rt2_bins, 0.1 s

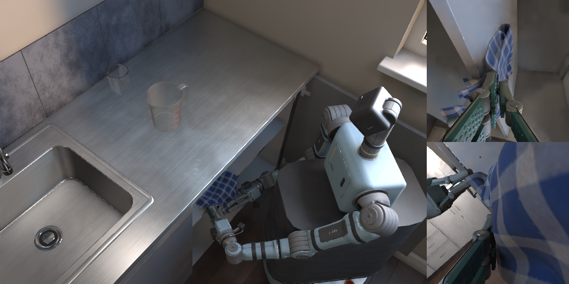R 427 -131 473, 85 53 2, 42 -64 -65, 2. L 511 -71 563, 22 -94 -26, 6 -25 97, 2. Camera 675 782 2090, -11 -61 -78, -99 13 4

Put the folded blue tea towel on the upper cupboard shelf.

0 126 130 132 142 134 130 255 128 128 128 128 128 128 255
